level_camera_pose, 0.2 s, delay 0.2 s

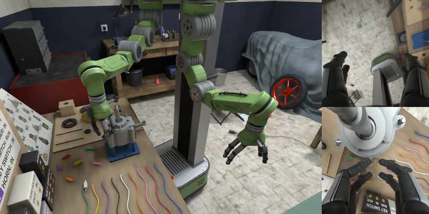R -235 484 594, 0 100 0, 79 0 -61, 17, tips 19 -16 147, 18 16 147, -18 16 146, -18 -16 147. L 340 576 535, 0 100 0, -100 0 -3, 126, tips 18 74 147, 18 -74 147, -18 -74 147, -18 74 147. Base. Camera 645, 0 52 85, 100 1 0
R441621398500600500579500439017t500500500i500500500m500500500r500500500 L585644384500600500400500497126t500500500i500500500m500500500r500500500 B500500500

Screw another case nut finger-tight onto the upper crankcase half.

R445621398500600500598500520016t500501500
